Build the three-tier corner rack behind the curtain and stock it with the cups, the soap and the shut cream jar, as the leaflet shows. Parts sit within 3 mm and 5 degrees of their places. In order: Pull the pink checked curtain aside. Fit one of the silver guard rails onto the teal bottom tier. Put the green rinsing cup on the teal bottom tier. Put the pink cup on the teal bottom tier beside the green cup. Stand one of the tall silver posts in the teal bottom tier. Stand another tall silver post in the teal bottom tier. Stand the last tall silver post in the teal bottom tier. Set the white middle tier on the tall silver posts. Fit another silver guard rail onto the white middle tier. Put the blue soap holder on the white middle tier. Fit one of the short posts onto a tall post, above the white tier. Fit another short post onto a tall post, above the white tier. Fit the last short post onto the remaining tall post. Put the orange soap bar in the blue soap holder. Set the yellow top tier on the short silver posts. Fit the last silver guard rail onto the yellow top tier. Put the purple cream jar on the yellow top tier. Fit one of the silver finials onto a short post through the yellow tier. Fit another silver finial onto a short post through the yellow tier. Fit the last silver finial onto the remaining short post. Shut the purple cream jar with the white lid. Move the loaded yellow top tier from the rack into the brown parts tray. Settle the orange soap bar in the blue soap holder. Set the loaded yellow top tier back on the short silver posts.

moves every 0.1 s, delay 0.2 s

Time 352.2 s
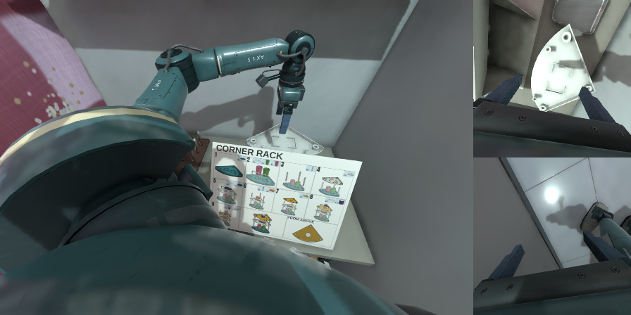C545 R559734156503600498406503535110e545605154 L537575366499600500510500600101e465531355 E552546

L448507506500500500460
L449506506500500500460
L450506505500500501462
L450506505
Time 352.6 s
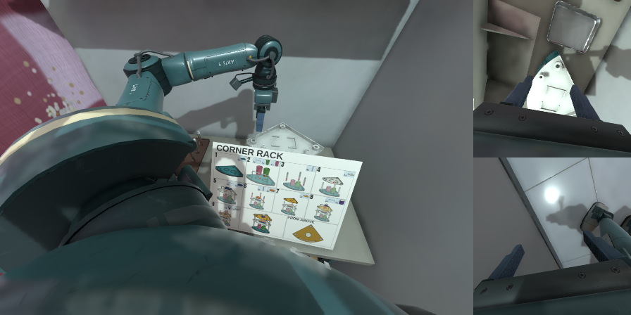C545 R559734156503600498406503535110e546605154 L518578369500600500510500600065e448533352 E552546

L449506506
L449506506499500500500
L449508506
L448509505
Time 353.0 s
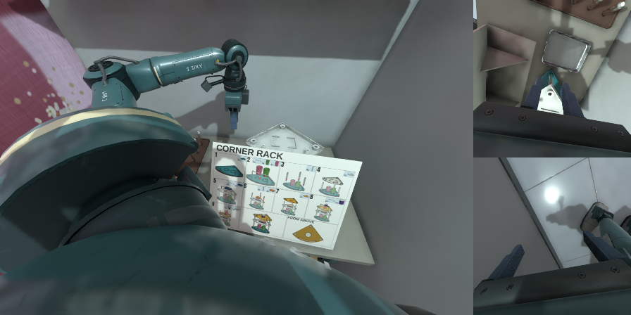C545 R559734156503600498406503535110e546605154 L497580371499600500510500600031e430534344 E552546

L447510501e466504470
L447510497e468505467
L449510495e471504466
L449509494e474502465
